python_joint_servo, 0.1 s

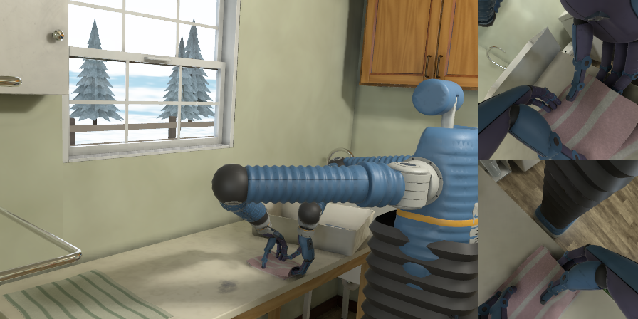R joints 82 5 -105 116 68 -83 -66, 459 176 35, 71 0 -71, -71 0 -71, 34, tips 15 16 145, 23 67 142, 6 63 140, -11 67 137. L joints 93 56 -119 119 105 -34 -44, 534 188 18, 0 -1 -100, 0 100 -1, 100, tips 15 16 141, 23 -99 142, 6 -99 142, -11 -100 137. Torso joints 456. Camera -521 1585 703, 66 -73 -16, -73 -68 5
right.servo_j([1.425, 0.093, -1.824, 2.020, 1.184, -1.451, -1.152])
right.gripper.move(0.034)
right.move_thumb(0.015, 0.016, 0.145)
right.move_index(0.023, 0.067, 0.142)
right.move_middle(0.006, 0.063, 0.140)
right.move_ring(-0.011, 0.067, 0.137)
left.servo_j([1.626, 0.986, -2.079, 2.075, 1.837, -0.598, -0.764])
left.gripper.move(0.100)
left.move_thumb(0.015, 0.016, 0.141)
left.move_index(0.023, -0.099, 0.142)
left.move_middle(0.006, -0.099, 0.142)
left.move_ring(-0.011, -0.100, 0.137)
torso.move(0.456)

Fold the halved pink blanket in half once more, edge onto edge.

right.servo_j([1.428, 0.094, -1.823, 2.019, 1.187, -1.452, -1.156])
right.gripper.move(0.039)
right.move_thumb(0.015, 0.015, 0.145)
right.move_middle(0.006, 0.073, 0.142)
right.move_ring(-0.011, 0.068, 0.137)
left.servo_j([1.628, 0.983, -2.082, 2.075, 1.829, -0.600, -0.756])
left.gripper.move(0.101)
left.move_index(0.023, -0.100, 0.142)
left.move_middle(0.007, -0.100, 0.142)
